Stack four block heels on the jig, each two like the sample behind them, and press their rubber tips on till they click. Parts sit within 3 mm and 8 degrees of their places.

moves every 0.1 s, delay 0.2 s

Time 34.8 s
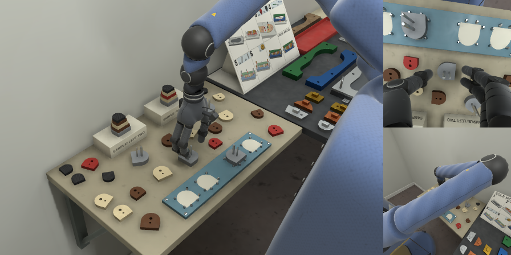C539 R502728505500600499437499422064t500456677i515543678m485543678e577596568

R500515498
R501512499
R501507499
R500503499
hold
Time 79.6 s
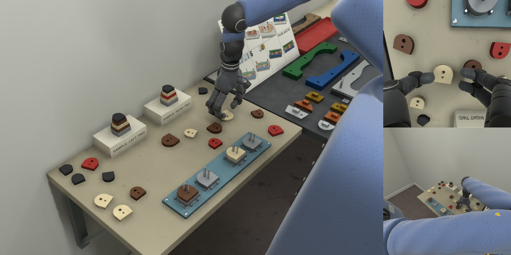C539 R532734562500600499424499435050t500463660i515536662m485536662e630603579

R499503499501501501500
hold
R500499499
hold
R500499499
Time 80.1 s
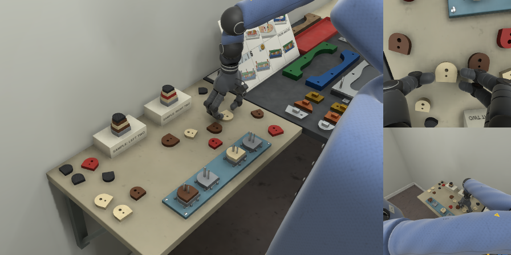C539 R532736563499600499422499438050t500463660i515536662m485536662e630605579

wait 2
R500502498
R500505498
R500507499500499499500
R499506499
R499504499
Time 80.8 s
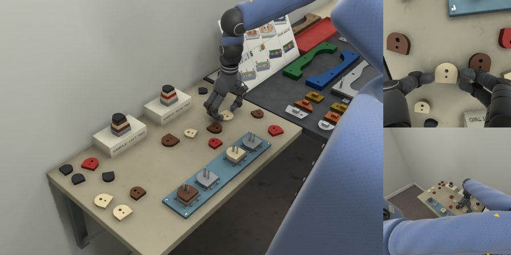C539 R532738563499600500422499438050t500463660i515536662m485536662e629606579

hold
hold
hold
hold
Rt500505499i500496498m500496499
Ri500495498m500495499
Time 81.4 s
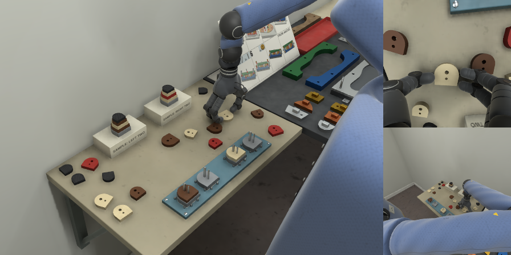C539 R532740563500600499422499437050t500463660i515536662m485536662e628607580

Rm500495499
Rt500497500i500499499m500502500
Rt500500499i500497499m500497499
Rt500504499i500495498m500495498
Rt500507498i500493498m500493497
hold
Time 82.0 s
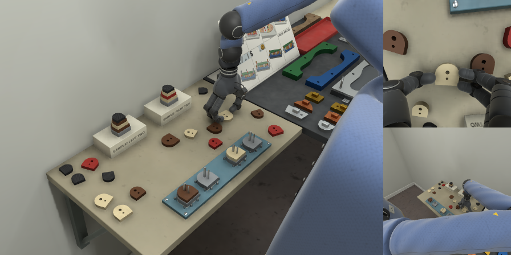C539 R532740563500600499422499437044t500465659i515532660m485532660e628607580

Rt500507497m500494498
R501496498
R502491497500497501500
R503484494500489501500
R504478490500481500500e505486496
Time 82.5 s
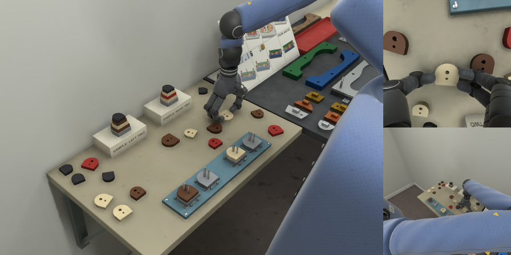C539 R532739563499600499423499436044t500465659i515532660m485531660e629606580

R505475484500470499500e503480495
R507475480501460499500e505481495
R510475478500454500500e508483494
R512476477500452500500e510484494
R512479478500451499500e508486495
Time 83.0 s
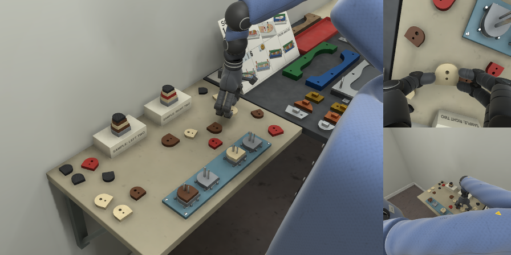C539 R536727555499600500474499404044t500465659i515532660m485531660e633596577

R511485479500451499500e506490496
R509492478500450499500e503492497
R509496478500451499500e504506502
R509498478500452499500e504512504
R510499478499450499500e503507502
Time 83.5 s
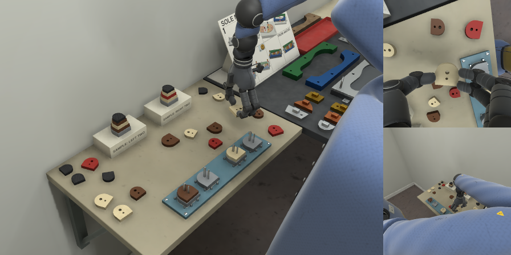C539 R541720544500600500560500420044t500465659i515532660m485531660e635591575

R509498477500450500500e501498499
R509498477500451500500e501498499
R509498477500451500500e500498499
R509499478500452499500e499499500
R509500478500452499500e498499500
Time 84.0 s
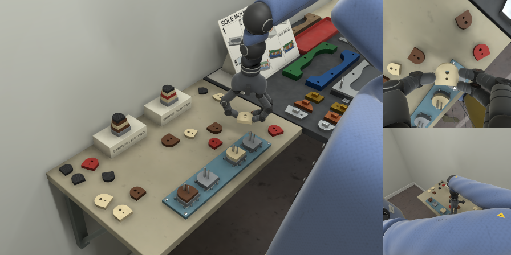C539 R547720533500600501600500500044t500465659i515532660m485531660e635591575

R508501478499454500500e499500499
R507502480499461500500e499500500
R506502484500469500500
R504502489500481500500
R502501494500491500500
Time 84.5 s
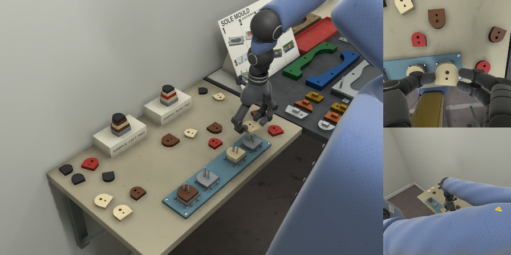C539 R551722523500600501572499569044t500465659i515532660m485531660e632590574

R501500497499497500500
hold
R500499498500500500500
hold
hold
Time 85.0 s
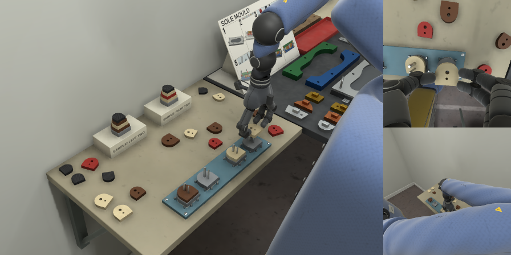C539 R552722521500600500566500576044t500465659i515532660m485531660e632590575

hold
hold
R500499498501499500500
R500500498501498500500
R500501498
R500502499
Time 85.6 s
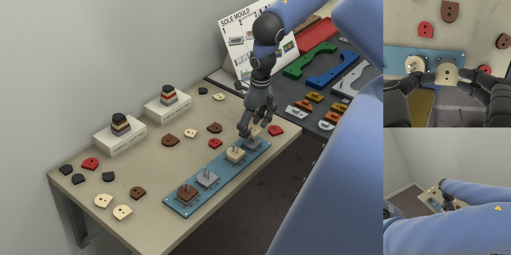C539 R551723521500600501564499576044t500465659i515532660m485531660e631590575

R500503499
R500503498
R500503498
R500503499
R500504500
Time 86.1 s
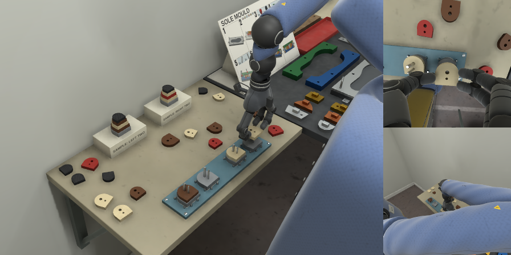C539 R551725521500600501564499577044t500465659i515532660m485531660e630592575

R499504499
R499503499
R499503499
R500504499
R500504499
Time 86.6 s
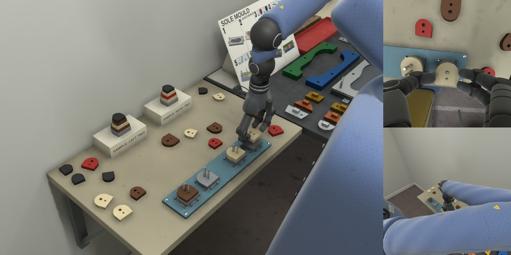C539 R551727521500600501564499577044t500465659i515532660m485531660e629594576

R500504499500501500500
R500505498
R500504498
R500503499e504512503
R500503499e507516505
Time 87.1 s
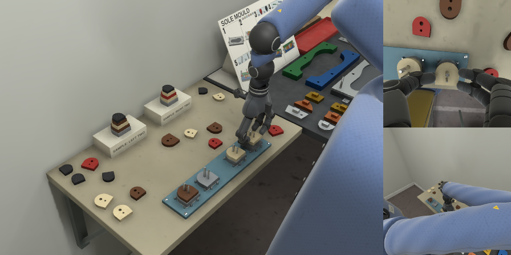C539 R551731521500600501565499576044t500465659i515532660m485531660e628596577

R501504499e507517505
R501503499e505513503
R501503499
R500502499
R500501499
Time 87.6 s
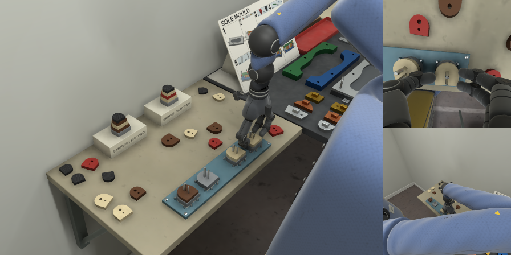C539 R552733522500600501565499576044t500465659i515532660m485531660e629602578

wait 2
Rt500506498i500495498m500496499
R500499499t500502500i500498500m500499500
R500497499t500499501i500501500m500501500
R499494499t500498503i500502500m500502500
R498486498
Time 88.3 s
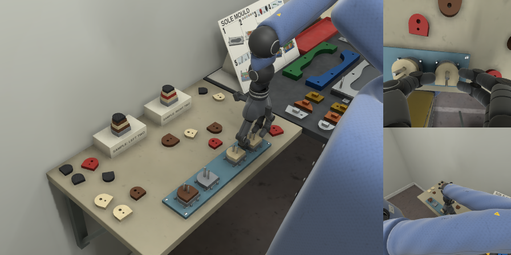C539 R552733522500600501565499576044t500465659i515532660m485532660e629602579

R495478499t500499500i500503501m500503501
R484477500
R471482503m500502501e481486496
R456490504500501499500e464490497
R444497505e453495497
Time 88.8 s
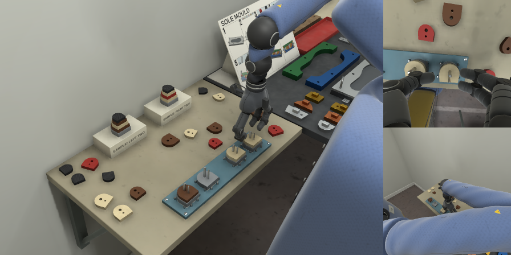C539 R547725522500600501565499576049t500463660i515535661m485535661e629598577

R437503505500501500500e447501496
R435507505e446504495
R435511505e446509494
R437513504501501501500e447511492
R438513505e450513491
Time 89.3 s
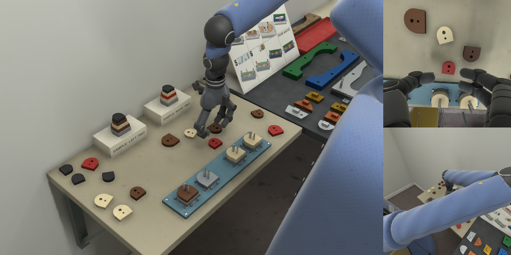C539 R512727526502600501566498575049t500463660i515535661m485535661e596595573

R441512506501501502500e455513490
R452511504e464512491
R464510502
R479508501
R490506500
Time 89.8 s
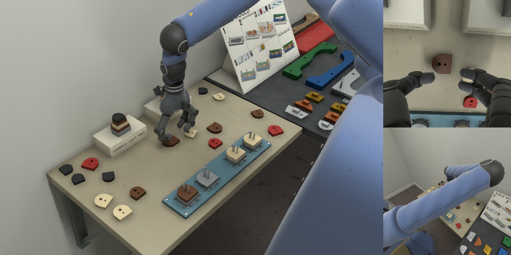C539 R484734528501600501567499574049t500463660i515535661m485535661e573601567

R498504499
R500503499
R500501499500501500500
R500500498
R500500498500500500500
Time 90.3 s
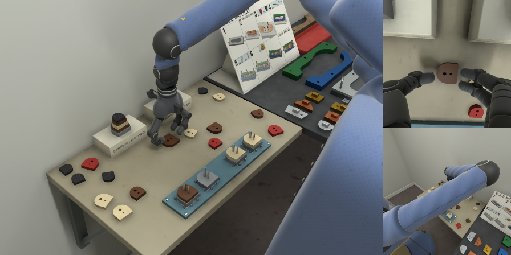C539 R482737528501600501567499574049t500463660i515535661m485535661e570603567

hold
hold
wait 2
R500501499
R500505499
R500507498
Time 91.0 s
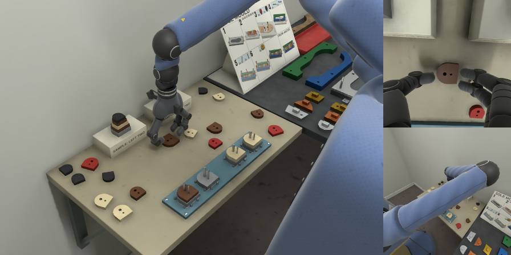C539 R482737528501600501567499574049t500463660i515535661m485535661e570603567

R500506498
R500503499
R500501499
hold
hold
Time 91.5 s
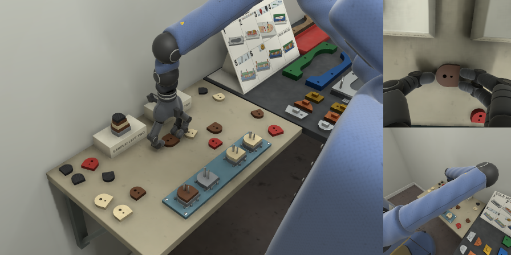C539 R482740528501600501567499574049t500463660i515535661m485535661e569605567

hold
Rt500505499i500495499m500495499
hold
Rt500504499
Rt500499500i500499499m500498499
Rt500501499i500497499m500497499
hold
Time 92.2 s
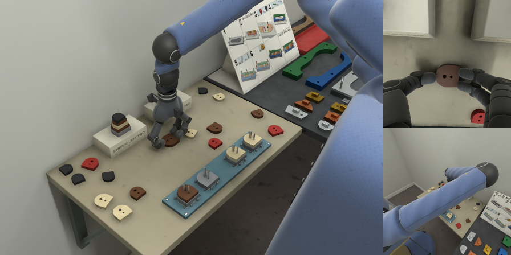C539 R482740528501600501567499574043t500466659i515531660m485531660e569605567

Rt500504498i500495499m500495499
hold
R500497498t500505498
R501492498500501500500t500506498i500495499m500495499
R504483493500506500500t500507497
R509474483500514500500i500494498m500494498
R515471472500523500500
R520474464500531500500e509501504
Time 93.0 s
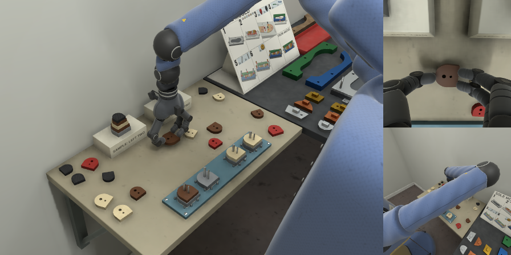C539 R484734525500600501575499567043t500466659i515531661m485531661e572602567

R522477459500536500500t500509496i500493497m500493497e505504503
R523482458500537499500e501501501
R523485458499535499500e499499499
R524488459499535499500e498500499
R524493459499535499500e495503499
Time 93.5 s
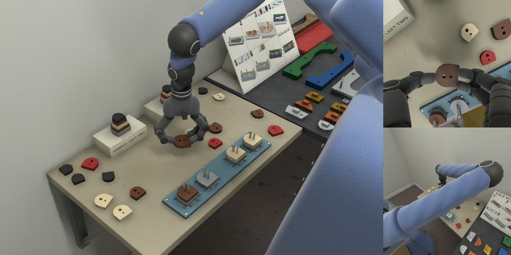C539 R495723505500600501599500510043t500466659i515531661m485531661e574601568

R524498460499535499500e493506499
R524502461500535499500e489498495
R522503462500534499500e485479487
R518503467499529499500e486478486
R511501478499518500500
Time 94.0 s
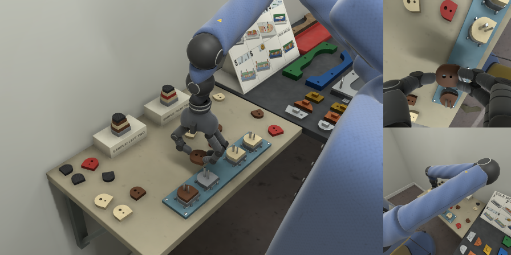C539 R508722485500600501585500448043t500466659i515531661m485531661e568597564

R506500490499509500500
R503500497
hold
hold
hold
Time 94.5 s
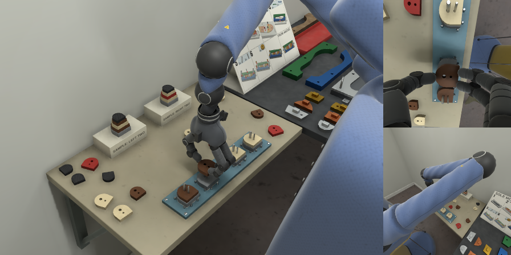C539 R512723479500600500575499433043t500466659i515531661m485531661e566595562

hold
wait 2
R501499499
R502500499
hold
R500501499
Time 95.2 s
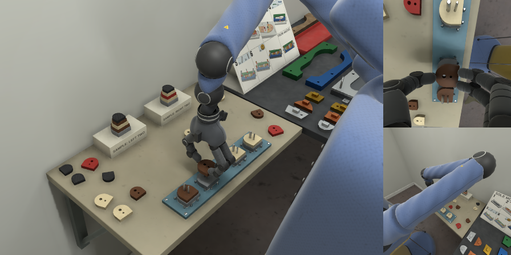C539 R512723479500600499575499434043t500466659i515531661m485531661e566595562

R500501499
R500502499
R500503499
R500504498
R500504498
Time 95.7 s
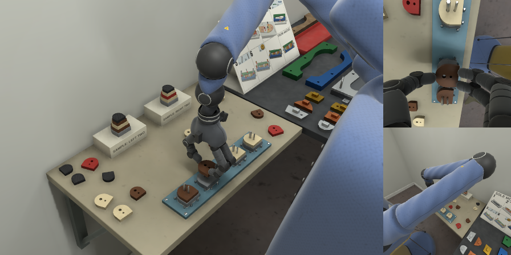C539 R512724479500600499575499434043t500466659i515531661m485531661e566596562

R501504499
R501504499
R500504499
R500503499
R500503500
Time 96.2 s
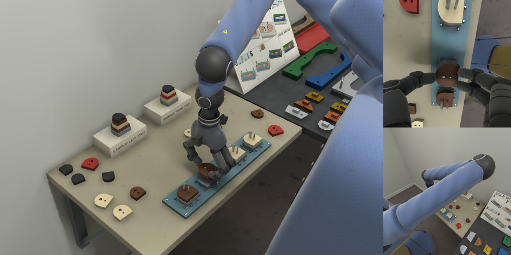C539 R512727479501600499575499434043t500466659i515531661m485531661e565598563

R500504499
R500504498
R500504498
R500504498
R500504499
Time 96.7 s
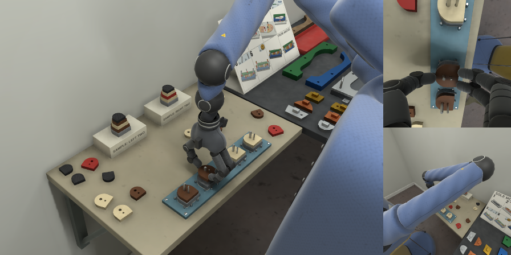C539 R512730479501600499575499434043t500466659i515531661m485531661e564600563

R500504499
R501504499
R501504498
R500502498
R500501499e501500500
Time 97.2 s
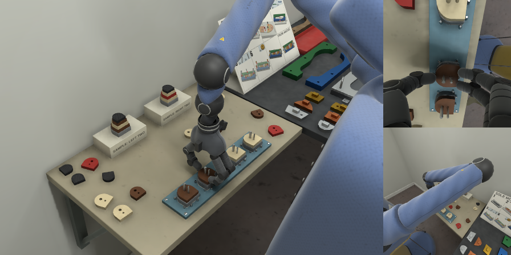C539 R512733479501600499575499434043t500466659i515531661m485531661e563603563

hold
hold
hold
Rt500505498i500495498m500495498
R500499498t500501500i500499500m500499500
R501496498t500499502i500501500m500501500
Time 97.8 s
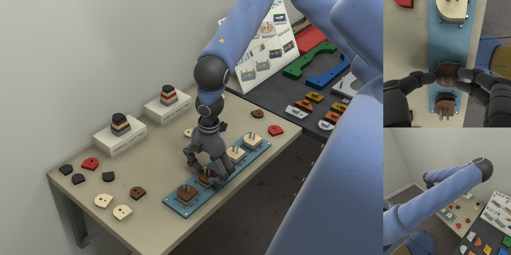C539 R512733479501600499575499434043t500465659i515531660m485531660e563602563

R500492498i500502500m500502500
R498483498
R494477498t500500499i500504500m500504500
R482479495500498500500t500500498
R468485491500496500500e483490487
R452493487500494499500t500499499e468495480
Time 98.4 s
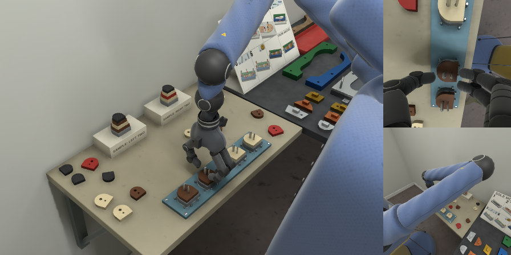C539 R511726479500600499575499434046t500465660i515534660m485534661e563597561

R441499485500493500500e460501475
R438506483501492500500
R439509482501492501500
R436511483500492501500
R433511484500492501500e458512468
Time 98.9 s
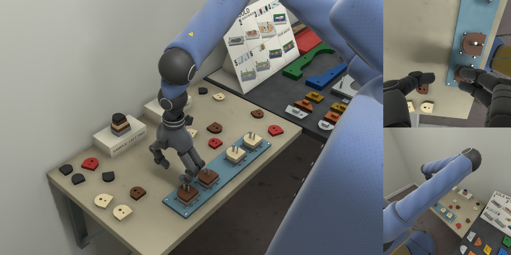C539 R483725472502600500583498444049t500464659i515535661m485535661e542597547

R434512483500492501500e458511464
R436513483501492502500e460512463
R445512485501493502500e467513468
R454511488500494502500e473512472
R470509492
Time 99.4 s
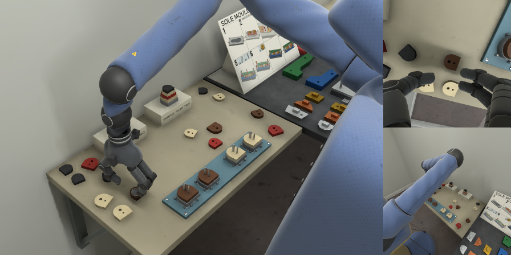C539 R449732463502600500590498457049t500464659i515535661m485535661e520603527

R484508496
R494505498501499502500
R499503499
R500501499
R500499500
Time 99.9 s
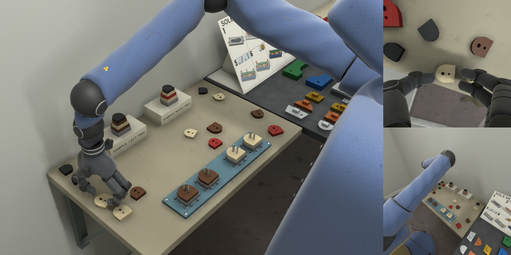C539 R437737460501600500592499461049t500464659i515535661m485535661e514606521

hold
hold
hold
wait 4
R500502499
R500505499
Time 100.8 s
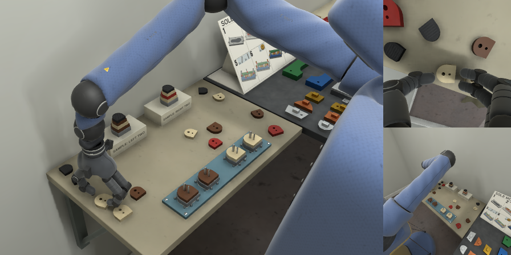C539 R437737460501600500592499461049t500464659i515535661m485535661e514606522

R500507499
R500507499
hold
R500501499
hold
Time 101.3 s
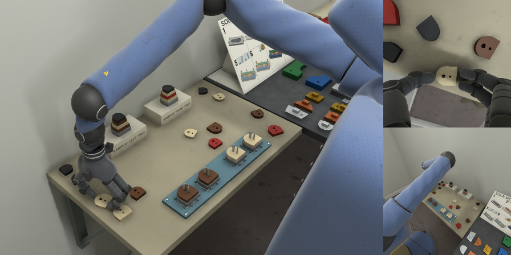C539 R437740460501600500592499461049t500464659i515535661m485535661e514608521

hold
hold
Rt500505500i500495500m500495500
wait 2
Rt500506500i500495500m500494500
Ri500495500m500494500
Rt500501500i500495500m500498500
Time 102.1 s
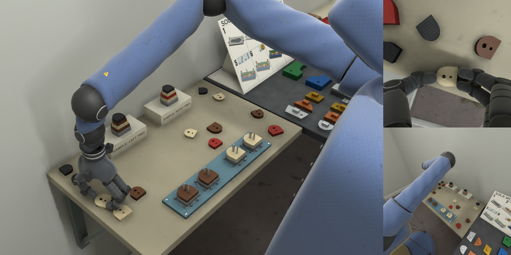C539 R436740460501600500592499461040t500468659i515531660m485530661e514609521

Rt500502498i500498498m500497498
Rt500505496i500496497m500495497
Rt500508496i500494497m500494497
hold
hold
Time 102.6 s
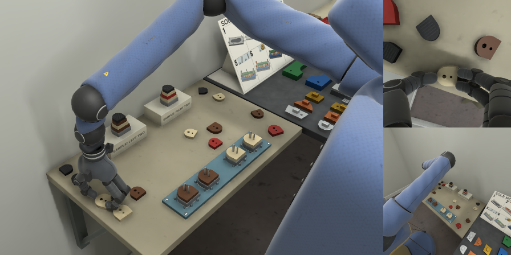C539 R436740460501600500592499461037t500469659i515529660m485529660e514609521

hold
R501497500
R502492500500501500500
R509484501500502500500
R521474501500503500500
R537468502500505500500
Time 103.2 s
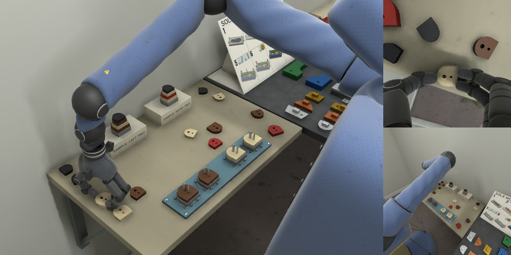C539 R438737461501600500591499460037t500469659i515529660m485529660e515607523

R552469501500508499500
R562474501500510499500e534483531
R566479502500510499500e536487532
R568487502499510499500e536492531
R568494500499510498500
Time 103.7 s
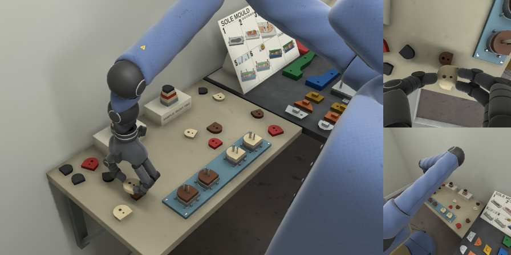C539 R465723462499600500585501447037t500469659i515529660m485529660e532597538

R561498499500509498500
R551500499500508498500
R536501499500506498500
R521502499500504498500
R510502498
